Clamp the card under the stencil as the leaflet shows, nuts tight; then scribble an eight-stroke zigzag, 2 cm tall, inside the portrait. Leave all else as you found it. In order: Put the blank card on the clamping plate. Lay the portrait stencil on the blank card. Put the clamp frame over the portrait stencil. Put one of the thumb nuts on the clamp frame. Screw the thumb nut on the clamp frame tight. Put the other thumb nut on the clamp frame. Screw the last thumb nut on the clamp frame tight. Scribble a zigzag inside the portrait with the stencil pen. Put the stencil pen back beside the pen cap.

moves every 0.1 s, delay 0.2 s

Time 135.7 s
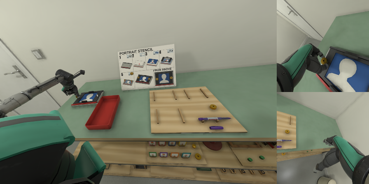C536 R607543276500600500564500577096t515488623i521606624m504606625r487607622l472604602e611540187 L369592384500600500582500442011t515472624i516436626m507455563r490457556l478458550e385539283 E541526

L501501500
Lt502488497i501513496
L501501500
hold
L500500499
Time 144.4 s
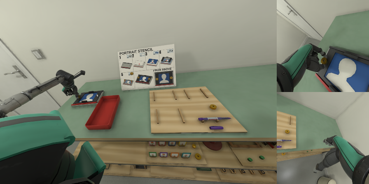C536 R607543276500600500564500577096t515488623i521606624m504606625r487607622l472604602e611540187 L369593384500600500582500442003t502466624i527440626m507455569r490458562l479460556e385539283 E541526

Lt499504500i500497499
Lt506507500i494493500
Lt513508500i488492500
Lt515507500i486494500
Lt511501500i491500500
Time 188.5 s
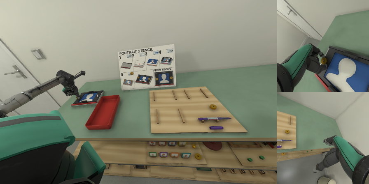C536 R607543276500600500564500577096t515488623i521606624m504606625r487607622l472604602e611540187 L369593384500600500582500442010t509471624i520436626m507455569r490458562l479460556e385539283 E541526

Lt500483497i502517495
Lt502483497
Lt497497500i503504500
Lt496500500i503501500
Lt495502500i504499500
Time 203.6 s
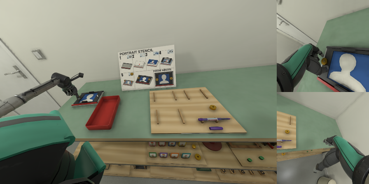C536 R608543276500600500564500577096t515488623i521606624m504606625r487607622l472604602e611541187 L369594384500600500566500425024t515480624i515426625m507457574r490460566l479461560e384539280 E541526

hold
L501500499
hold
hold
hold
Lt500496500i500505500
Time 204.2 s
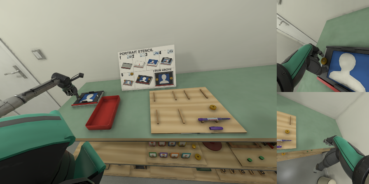C536 R608543276500600500564500577096t515488623i521606624m504606625r487607622l472604602e611540187 L369594384500600500566500425023t515479624i515427625m507457574r490460566l479461560e384539280 E541526

hold
Li500505500
Lt500497500i500505500
Lt500497500i500505500
Lt500497500i500505500
Lt500497500i500506500
Lt500497501i500501500
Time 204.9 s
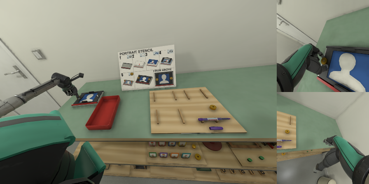C536 R608543276500600500564500577096t515488623i521606624m504606625r487607622l472604602e611540187 L369594384500600500566500425014t515475624i515434626m507457574r490460566l479461560e384539280 E541526

Lt500496500
Lt500496500
Lt501488497i502514496m500500499r500500499l500500499
Lt502476492i504527490m500500497r500500497l500500497
Lt504467485i507535483
L500499500500501500500i506534483m500500497r500500497
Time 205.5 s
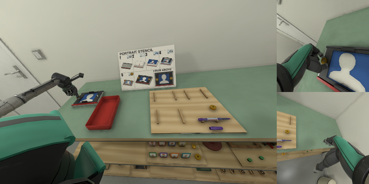C536 R608543276500600500564500577096t515488623i521606624m504606625r487607622l472604602e611540187 L369594384500600500566500425007t515469624i516439625m507456573r490460564l479461558e384539280 E541526

L500499499500506500500t504467485m500500497r500500497l501499498
L500499499500511500500m500500497l501499498
L500499500500513500500m500500497r500500497l501499498
L500500500500514500500i506534483m500500497r500500497l500500498
L500500500501514500500
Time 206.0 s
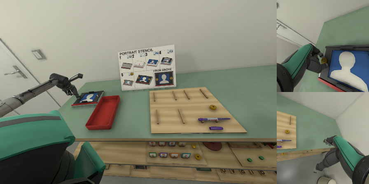C536 R608543276500600500564500577096t515488623i521606624m504606625r487607622l472604602e611540187 L369594384500600500556500417007t515470624i516439625m507456569r490460561l479460555e384539278 E541526

L500500499500514500500m500500497r500499497l500500498
L500500499500514500500
L500500500500514499500m500500497l500499498
L500500500500514499500
L500500499500514500500m500499498r499499499
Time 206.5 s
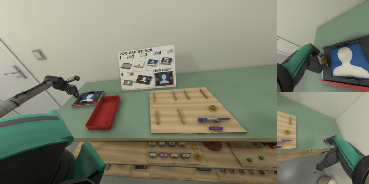C536 R608543276500600500564500577096t515488623i521606624m504606625r487607622l472604602e611540187 L369594384500600500535500406009t516471624i515438626m507456565r490459557l479460552e383540276 E541526

L500500499500514500500
L500500499500514500500
L500500500500514500500t502466485r500498499l500499499
L501500500500514500500e502510502
L501500500500514500500
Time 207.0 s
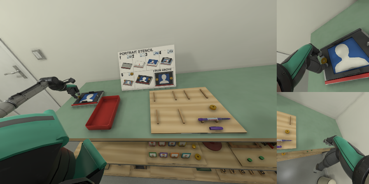C536 R608543276500600500564500577096t515488623i521606624m504606625r487607622l472604602e611540187 L369594384500600500508500400010t516471624i515437626m507455563r490458556l478458551e383542276 E541526

L500500500500514500500
L500500499499514500500
L500500499499514500500
L500500499500514500500
L500500500500513499500t503467485i507535482
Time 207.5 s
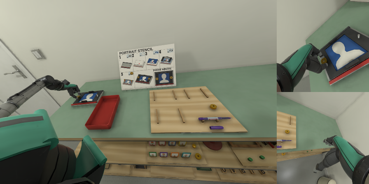C536 R607542275500600500564500577096t515488623i521606624m504606625r487607622l472604602e611540187 L369593384500600500486500401005t516468624i516440625m507455563r490457556l478458550e384544279 E541526

L500499500500508499500
L500499500500503500500
Li507534482
hold
hold
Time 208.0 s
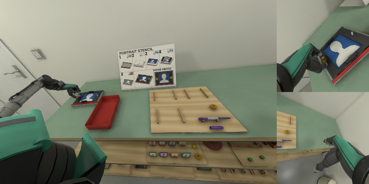C536 R607542275500600500564500577096t515488623i521606624m504606625r487607622l472604602e611540187 L369593384500600500474500403006t516469624i515440626m507455563r490457556l478458550e385545281 E541526

Lt501482494i503519493
Lt500499500i500501500
Lt500500499i500499500
Lt500500499
Lt500500499i500500499
Lt500501500i500500499
Lt500507500i500492499m500501504r500502504l500502503
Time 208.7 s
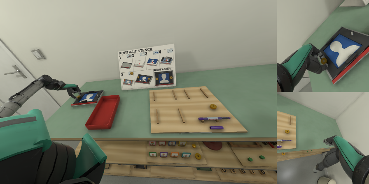C536 R607542276500600500564500577096t515488623i521606624m504606625r487607622l472604602e611540187 L369593384500600500474500403011t516472624i515437626m507455563r490457556l478458550e385545281 E541526

Lt499512500i500487499m500503505r500501503
Lt499508501i500490500m500501507r500502507l501502506
Lt500503500i500496500m499500506r500500504l500500504
Lm499499506r500500504l500501503
Lt500499500r500500502l500500502
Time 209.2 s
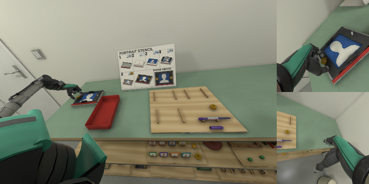C536 R607542276500600500564500577096t515488623i521606624m504606625r487607622l472604602e611540187 L369593384500600500474500403025t515482624i515425625m507457570r490459562l479460556e385545281 E541526

Lr500500502
Ll500500502
Lr500500502
Lr500501501
Lr500501501l501500501
L500500499500499500500m500500501r500501501
L500500499500492500500
L499500499500485500500
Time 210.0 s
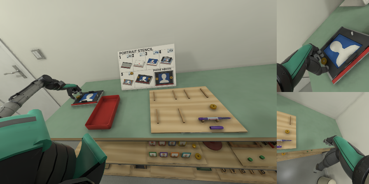C536 R607542276500600500564500577096t515488623i521606624m504606625r487607622l472604602e611540187 L369593384500600500475500403024t515481624i515426625m506457574r490459566l479461559e385545281 E541526

L499499500500481500500
L500499500500480500500
L500499499500480500500
L500499499500480500500
L500499500500480500500
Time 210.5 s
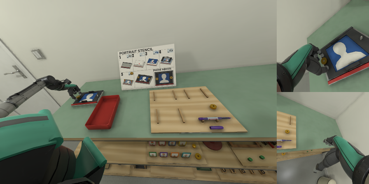C536 R607542276500600500564500577096t515488623i521606624m504606625r487607622l472604602e611540188 L369593383500600500509500400024t515481624i515426625m506457574r490460566l479461559e383542276 E541526

L500500500500480500500
L499500500500480500500
L500500500500480500500
L500500500500480500500e501498503
L500500499500480500500
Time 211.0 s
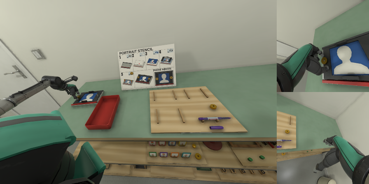C536 R607542276500600500564500577096t515488623i521606624m504606625r487607622l472604602e611540187 L369593383500600500539500408024t515481624i515426625m506457574r490460566l479461559e383538276 E541526

L500500500500480500500
L500500500500481500500
L500500500500488500500
hold
hold
